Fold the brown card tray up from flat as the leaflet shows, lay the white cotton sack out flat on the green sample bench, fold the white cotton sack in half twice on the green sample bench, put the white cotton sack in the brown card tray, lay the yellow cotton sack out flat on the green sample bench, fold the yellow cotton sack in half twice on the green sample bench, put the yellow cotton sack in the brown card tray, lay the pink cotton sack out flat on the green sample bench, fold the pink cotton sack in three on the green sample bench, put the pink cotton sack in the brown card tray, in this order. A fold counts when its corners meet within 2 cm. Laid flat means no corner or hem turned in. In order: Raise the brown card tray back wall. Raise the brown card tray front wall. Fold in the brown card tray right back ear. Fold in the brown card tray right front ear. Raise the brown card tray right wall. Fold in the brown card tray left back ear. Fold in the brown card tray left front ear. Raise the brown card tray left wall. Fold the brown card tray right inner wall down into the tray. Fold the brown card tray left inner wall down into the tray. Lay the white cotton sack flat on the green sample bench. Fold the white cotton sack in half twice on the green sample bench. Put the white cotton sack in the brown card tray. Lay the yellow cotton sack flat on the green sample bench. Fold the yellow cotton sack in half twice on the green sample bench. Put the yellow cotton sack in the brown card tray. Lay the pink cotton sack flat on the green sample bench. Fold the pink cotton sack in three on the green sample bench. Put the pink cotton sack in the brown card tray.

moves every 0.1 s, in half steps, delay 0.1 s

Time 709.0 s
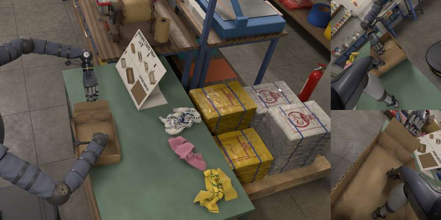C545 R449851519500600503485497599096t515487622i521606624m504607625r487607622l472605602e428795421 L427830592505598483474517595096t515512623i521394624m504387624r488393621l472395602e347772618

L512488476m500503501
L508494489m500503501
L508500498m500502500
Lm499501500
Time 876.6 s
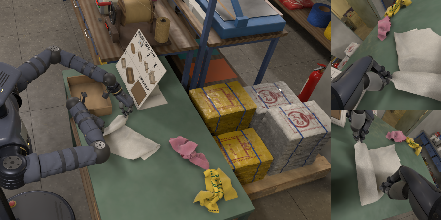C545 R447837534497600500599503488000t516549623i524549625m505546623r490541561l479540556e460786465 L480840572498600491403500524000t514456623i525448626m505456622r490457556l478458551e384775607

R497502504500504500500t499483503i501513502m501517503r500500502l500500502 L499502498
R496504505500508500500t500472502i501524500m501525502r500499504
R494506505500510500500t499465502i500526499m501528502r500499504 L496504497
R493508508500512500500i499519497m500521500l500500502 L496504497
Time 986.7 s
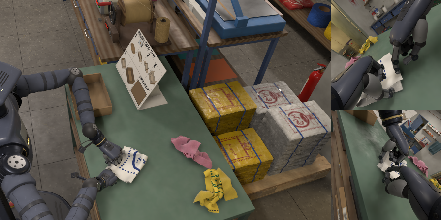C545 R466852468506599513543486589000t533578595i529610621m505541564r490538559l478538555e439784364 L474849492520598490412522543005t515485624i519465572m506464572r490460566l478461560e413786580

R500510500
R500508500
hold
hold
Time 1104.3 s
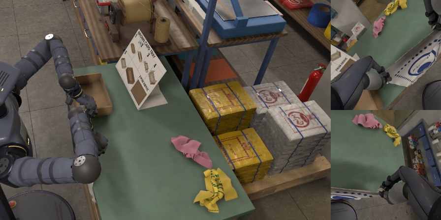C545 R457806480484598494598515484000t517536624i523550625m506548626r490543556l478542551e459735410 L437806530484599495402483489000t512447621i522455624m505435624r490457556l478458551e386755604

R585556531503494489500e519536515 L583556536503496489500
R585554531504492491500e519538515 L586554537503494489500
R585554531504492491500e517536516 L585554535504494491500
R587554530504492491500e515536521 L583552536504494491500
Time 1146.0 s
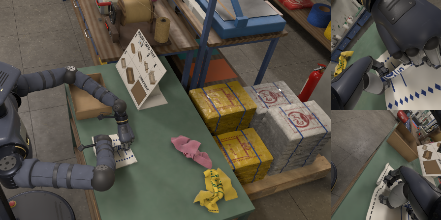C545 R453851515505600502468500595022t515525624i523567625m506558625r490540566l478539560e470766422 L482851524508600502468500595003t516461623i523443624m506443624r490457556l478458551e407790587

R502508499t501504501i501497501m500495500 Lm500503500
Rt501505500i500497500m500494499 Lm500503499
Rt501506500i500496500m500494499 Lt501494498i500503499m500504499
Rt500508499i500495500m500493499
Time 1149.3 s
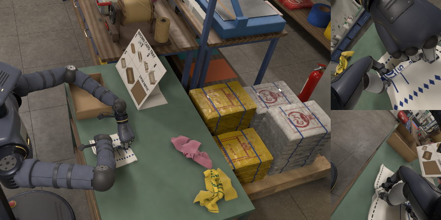C545 R453850515505600502467500595001t515530625i525546624m506547626r490543556l478542551e470766422 L482850525509600503468500595000t516460623i524445625m507446624r490457556l478458551e407789587

hold
Rt503526491i496492497m499490494 Lt501482492i498509496m498508496
Rt501511496i500505501m501505499r500499502l501499502 Lt500497498i499497500m499496500r500501502l501501502
Rt500488500i501526503m500523501r500499504l501498506 Lt499520502i501478502m500477502r500502507l501502505
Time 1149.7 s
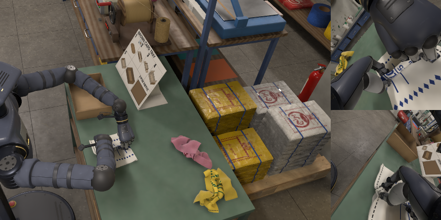C545 R453850515505600502468500595002t515531625i525547625m508548626r490543556l478542551e470766422 L482850525509600503468500595000t516460623i524445625m506445624r490457556l478458551e407789587

Rt500475500i500538501m500537501r500498509l501497506 Lt499534501i501470501m500469501r500502506l501503506
Rt500471500i499532499m499529500r500498507l500499506 Lt499533501i500472499m500473500r500501507l500501506
Rt500483500i496529496m499520499 Lt499519499i498479497r500501505
Ri495518496m499508499r500500502l500500502 Li499491499r500500502l500500502
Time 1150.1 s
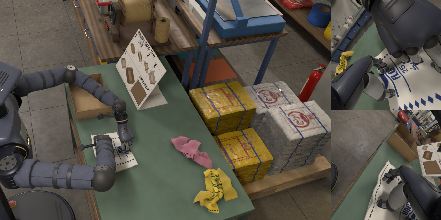C545 R453850515505600502468500595060t515508625i525583626m507583626r490540564l478539558e470766422 L482850525509600503468500595062t515492625i524414626m506414625r490460564l479461558e407789587

Rt500499500i498505499 Li500499500r500500501l500500501
Ri501495502r500500501 Li500503501
Ri502493502
R500500500 Lt501499500i500502500
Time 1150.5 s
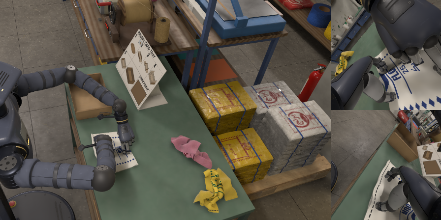C545 R453850515505600502468500595070t515505625i523591625m507588626r490540566l478539559e470766422 L482850525509600503468500595069t514495624i524410625m506412625r490460566l478461559e407789587

R500504500
R500506500i500499500 L500502500
R500506500
hold
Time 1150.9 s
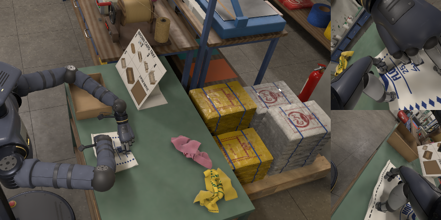C545 R453851515505600502468500595069t515505624i524589625m507588626r490540566l478539559e470766422 L482850525509600503468500595068t515495624i524412625m506412625r490460566l478461559e407789587

Rt500501500
hold
L500502500
hold
Rt500502500
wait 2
R503496496501496502500m499500499 L501502502498496501500
R504488494504492503500i501499501 L501502502496492500500
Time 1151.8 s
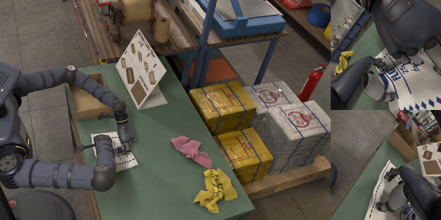C545 R453851515505600502468500595068t515505624i524589625m507588626r490540566l478539559e470766422 L482851525509600503468500595068t515495624i524412625m506412625r490460566l478461559e407789587

R506488490 L500500500496494500500
R506494486t500499500i500500501
R503506489i499500500m501500501 L500502500500498500500
R502516495
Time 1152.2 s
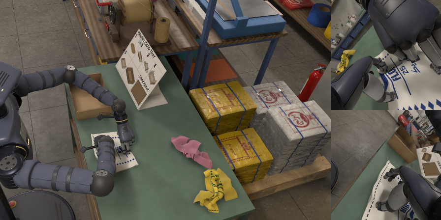C545 R454849513504600504464498593067t515506624i524588626m506588625r490540566l478539559e469768418 L482851525508600501464502593068t515495624i524412625m506412625r490460566l478461559e406790588

R502514499i500500499 Lt500500501
hold
hold
Lt501500500
hold
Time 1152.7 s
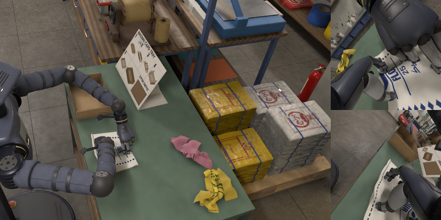C545 R454851512504600503465498593068t515505624i524588625m507588626r490540566l478539559e469769417 L482851525509600501464502593068t515495625i524412625m506412625r490460566l478461559e406790588

hold
R500506500
R500508500 L500504500
L500506500
R502508499t500501500
Lt502500500
hold
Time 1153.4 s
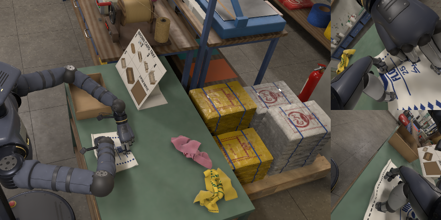C545 R454851512504600503465499593068t515505624i524588625m507588626r490540566l478539559e470769418 L482851525509600502464502593068t514495624i524412625m506412625r490460566l478461559e406790588

hold
Rt500507500i500494500m500495499 Lt501495500i500506500m500505500
Rt500506500m500495500 L503506501
Rt500506500i500494500m500495500 Li500506500m500505500
Rt500506500i500495500m500495500 Lt501495500i500505500m500505500
Rt500506500i500495500m500495500 Lt501495500i500506500m500505500
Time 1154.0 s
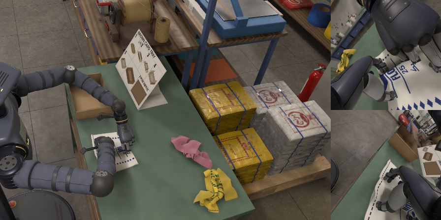C545 R454851512505600503464499593061t515507624i524583625m507583625r490540566l478539559e470769418 L483851525509600502464502593060t514492624i524418625m506417625r490460566l478461559e406790588

Rt500507500i500495500m500495500 Lt501495500m500505500
Ri500495500m500495500 Lt501495500i500505500m500505500
Rt501506501i500495500m500495500 Lt501495500i500505500m500505500
Ri500495500m500495500 Lt500495500m500505500
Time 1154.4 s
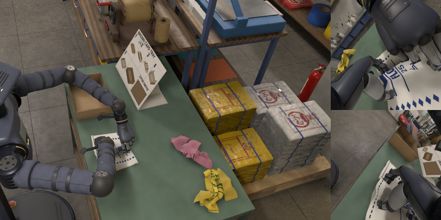C545 R454851512504600503464498593052t514511624i524578625m507577625r490540566l478539559e469769418 L483851525509600501464502593052t515489624i524422625m506423625r490460566l478461559e406790588

Rt501505500i500495500m500495500 Lt500495500i500504500m500505500
Rt501505500i500495500m500495500 Lt501495500i500504500m500505500
Rt501505500i500496500m500495500 Lt501495500i500504500m500505500
Rt501506500i500496500m500495500 Lt501495500i500504500m500505500
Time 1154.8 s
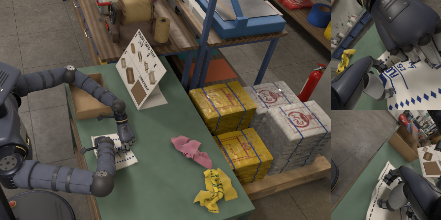C545 R454851512505600503465498593042t514514624i524572625m506570625r490540566l478539559e469769418 L483851525509600501464502593040t514484624i524428625m506430625r490460566l478461559e406790588

Ri500496500m500495500 Lt501495500i500504500m500505500
Rt501506500i500496500m500495500 Li500504500m500505500
Rt501506500i500496500m500495500 Lt500496500i500504500m500505500
Rt501506500i500496500m500495500 Lt500496500i500504500m500505500
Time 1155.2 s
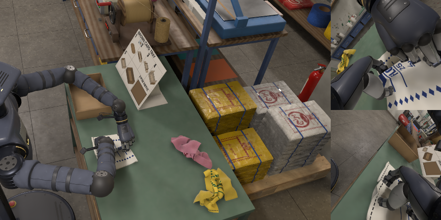C545 R454851512505600503464498593033t514518624i524567625m506564625r490540566l478539559e469769418 L483851525509600501464502593031t515480624i524432625m506436625r490460566l478461559e406790588

Rt501506500i500496500m500495500 Lt500495500i500504500m500505500
Rt501506500i500496500m500495500 Lt501495500i500504500m500505500
Rt501506500i500496500m500495500 Lt501495500i500504500m500506499
Rt501506500i500496500m500494500 Lt501495500i500504500m500506499
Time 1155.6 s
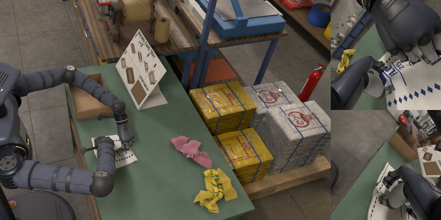C545 R454850512504600504464498593023t514523624i524562625m507558626r490540566l478539559e469769418 L483851525509600501464502593022t514476624i524437625m506442626r490460566l478461559e406790588

Rt501506500i500496500m500494500 Lt501495500i500504500m500505500
Rt501506500i500496500m500494500 Lt500495500i500504500m500504500
Rt501506500i500496500m500494499 Lt500495500i500504500m500505500
Rt501506500i500496500m500495499 Lt500494500i500504500m500505500
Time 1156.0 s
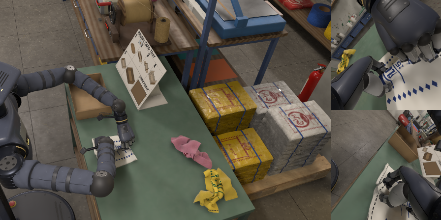C545 R454850512504600504464498593011t514528624i524557625m507551626r490540566l478539559e469769418 L483851525509600501464502593012t515471624i524442625m506447625r490460566l478461559e406790588

Rt501506500i500496500 Lt501494500i500504501m500506500
Rt501507500i500496501 Lt501493499i500504500
Rt501502499i500496500 Lt501492499i500505500
Rt501501499i500495499 Lt501496499i500506499
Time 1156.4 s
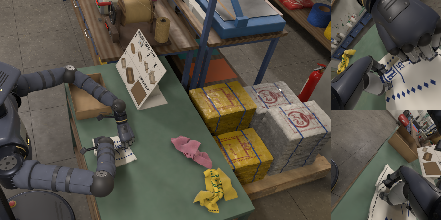C545 R454850512505600504465498593004t514531625i524552626m507549626r490540566l478539559e469769418 L483850524509600501464502593006t514469625i524447626m507451627r490460566l478461559e406790588

Rt501509498i499497498m499495498 L499508503i500506499
R502506499t502518496i498496498m499492496r500500498l501501498 L499506503t501491498i499503499m499505498
R501504497t503526492i497492496m498489494r500500497 L501502502t502483496i498504498m498508496r500500498l501500498
R502488499t504528490i498491495m498488493l501501497 L501486502t503475492i497508496m498512493r500500497
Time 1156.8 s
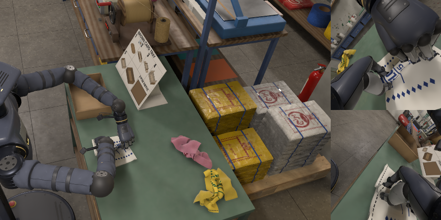C545 R454850512504600504464498593001t514532625i523548625m508548626r490540565l479539558e469769418 L482850525509600501464502593003t514469625i523452625m507451627r490460566l478461559e406790588

R502468499i498491496m497488493r500500497 L501466502t503472490i498509496m498513492l501499497
R500458500r500500497l500500498 L501456502i498508496r500500497
R497460499t504528490r500500497l500500498 L499460498t503472489r500500497l501500498
R500474500r500500497l500500498 L499474498l500500498
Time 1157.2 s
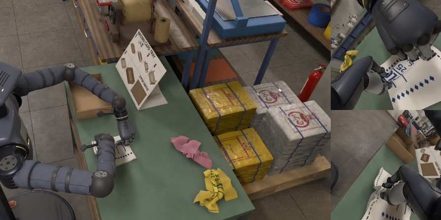C545 R454844512504600504464498593000t513532625i523546624m506548626r490540561l479540555e469767416 L483844525509600501463502593000t515468625i523454624m508452626r490460562l479460556e406787589

Rl500501498 Li497508496r500500497l500500498
R500500500i498492496r500501497l500501498 Ll500500498
Rl500501498 Lr500499497l500499498
Rl500501498 Ll500499498
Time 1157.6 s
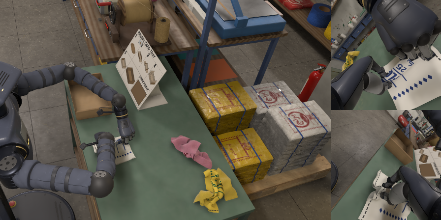C545 R454842512504600504464498593000t513532625i523546624m506549626r490541558l478541553e469765415 L483841525508600501463502593000t515467625i522452625m508451626r490460559l479460553e406786589

Rt504528490r500501499 Lr500499498
Lt503473490r500499499l500499499
R500496500500496500500r500501499 L498496501l500499499
R496484500500490500500m498486492r499501499 L494484505500494500500r499499499
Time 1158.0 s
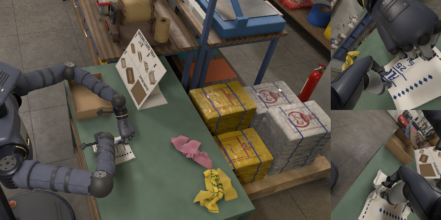C545 R454842512504600504464498593000t514533625i525548625m507549626r490542557l478542551e469765415 L482841525508600501464502593000t515467625i522452625m508451626r490459557l478459552e406786589

R490468498497484499500e499488498 L487466509502484499500r499499499
R483450497497478499500e498482501 L478450514503476501500r500499499e475452531
R479440497499470498500e498486501 L470444520503472501500
R479448497499466498500r500501500 L463450524503468501500
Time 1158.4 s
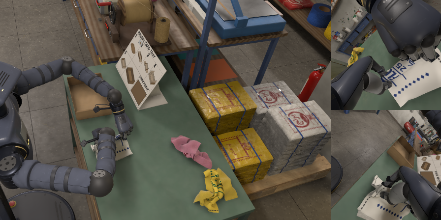C545 R452833512504600503451499587000t514533625i525548625m507549626r490542556l478542551e469763415 L479833527508600503451501587000t515466625i522452625m508451626r490458556l478458551e403780593

R479462497498464501500 L456462524501466502500
R479472499498464501500 L452470525498464501500
R479474499500464500500 L450474525500462500500
R477474498500464500500 L448474526501462502500
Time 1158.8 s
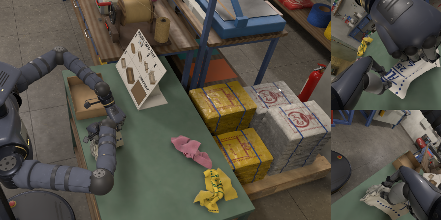C545 R447825511504600504430500571000t514533625i525548625m507549626r490543556l478542551e469763416 L469825533507600506430501572000t515466625i522452625m508451627r490457556l478458551e393771601

R477478498498466501500e503500523 L450476525499466503500
R484484499498472501500e502496521 L461482520500472500500
R489488501500480500500e501496515 L475488513500480500500
R496494500 L488494506
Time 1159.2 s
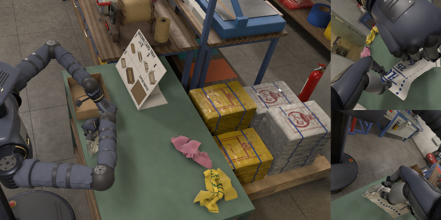C545 R443821511503600504415500553000t514533625i525548625m507549626r490543556l478542551e469764421 L460821538506600507416501554000t515466625i522452625m508451627r490457556l478458551e383767607

hold
hold
hold
hold
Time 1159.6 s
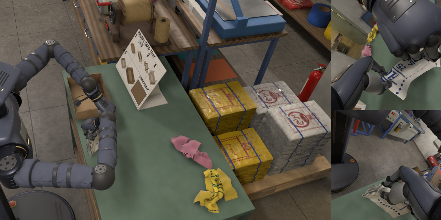C545 R443820511503600505414500551000t514533625i525548625m507549626r490543556l478542551e469763421 L459820538505600507414500552000t515466625i522452625m508451627r490457556l478458551e382767607

hold
hold
hold
hold
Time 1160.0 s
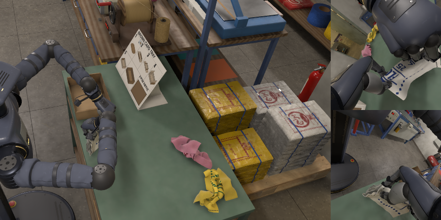C545 R443820511503600505414500551000t514533625i525548625m507549626r490543556l478542551e469763421 L459820538505600507414500552000t515466625i522452625m508451627r490457556l478458551e382767607

hold
L500500500
hold
hold
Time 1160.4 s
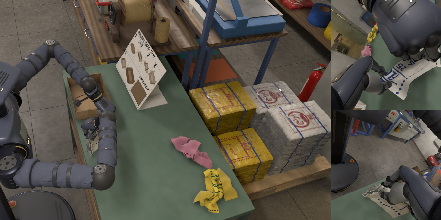C545 R443820511503600505414500551000t514533625i525548625m507549626r490543556l478542551e469763421 L459820538505600507414500552000t515466625i522452625m508451627r490457556l478458551e382767607

R510510493 L511510495
R522520486 L522522486
R537534479 L536534477
R546542472501500502500 L546540472501500502500
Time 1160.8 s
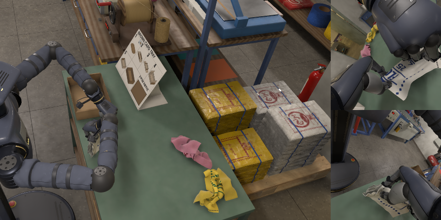C545 R446823509503600505414500551000t514533625i525548625m507549626r490543556l478542551e470765420 L462823537505600507414500552000t515466625i522452625m508451627r490457556l478458551e385768606

R552544469502500504500 L550544470502500504500
R552540469504500507500e497532472 L552542469505500504500
R552540469505500509500e496528475 L552540469506500508500
R553540468505498509500 L553536468507500510500e563506448
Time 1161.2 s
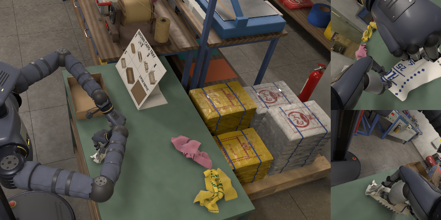C545 R456832503499600507414495551000t514533625i525548625m507549626r490543556l478542551e469772414 L473833530501600509415496552000t515466625i522452625m508451627r490457556l478458551e397772599

R553538468505500511500 L553536468507500510500e558506441
R553534468508500512500 L553534468508500512500e559510436
R553532468509500513500 L552532469507500514500e558512430
R552528469511500517500 L552526469510500515500
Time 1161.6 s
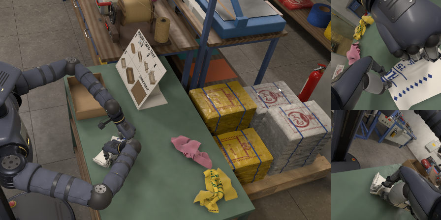C545 R468840496490599512415485550000t514533625i525548625m507549626r490543556l478542551e468779410 L484841523491598515416485551000t515466625i522452625m508451627r490457556l478458551e410774586

R548526471509500518500 L550526470510500515500
R545524473508500516500 L546522472509500513500
R542518476506500512500 L542516476508498512500
R537514479505500511500 L537512479508500512500
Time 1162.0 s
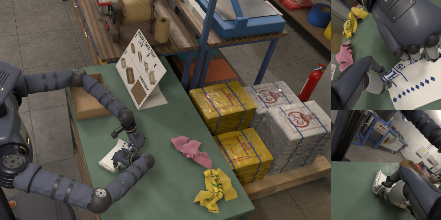C545 R478846490478595519418471549000t514534625i525547625m507549626r490543556l478542551e467786411 L494846517480596522418471550000t515466625i522452625m508451626r490457556l478458551e421777568

R528510484505500509500 L529508483506500508500
R519506488505500506500 L520506487505500504500
R509504495 L509504495
R502500499
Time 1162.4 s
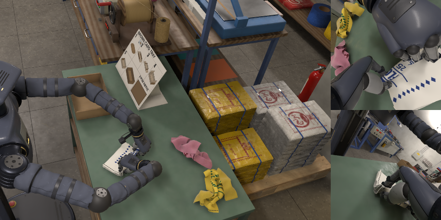C545 R483848487472593523420464548000t514534625i525547625m507549626r490543556l478542551e467790413 L500848514474593526420465549000t515466625i522452625m508451626r490457556l478458551e426779554

hold
hold
hold
Rt503524491i496493497m498489493 L500500500501500502500t503476491i499508496m497510493
